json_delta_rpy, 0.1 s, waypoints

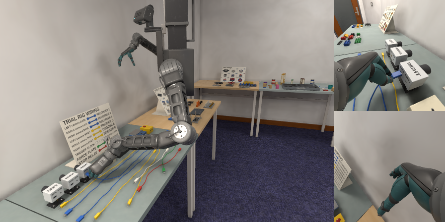R 397 -351 550, 0 0 -100, 100 0 0, 96, tips 15 -12 123, 21 106 124, 4 106 125, -13 107 122. L 463 404 51, 49 -23 -84, -40 -91 2, 0, tips 14 -41 124, 16 -56 127, 7 -45 63, -11 -43 56. Base. Camera 24 1303 681, 4 -95 -30, -100 -3 -4

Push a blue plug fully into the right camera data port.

{"right": {"position": {"x": 2.2, "y": -1.2, "z": 1.6}, "rotation": {"roll": -0.1, "pitch": -0.1, "yaw": 0.0}}, "left": {"position": {"x": -1.0, "y": 0.8, "z": 6.6}, "rotation": {"roll": -0.3, "pitch": -1.3, "yaw": -1.2}, "thumb": {"thumb_x": 3.1, "thumb_y": -19.6, "thumb_z": -7.7}, "index": {"index_x": 3.9, "index_y": 23.8, "index_z": -9.4}, "middle": {"middle_x": 0.0, "middle_y": -0.1, "middle_z": 0.0}, "ring": {"ring_x": 0.5, "ring_y": 0.4, "ring_z": 0.3}}, "base": {"forward": 0.1, "left": -0.1, "turn_left": 0.0}}
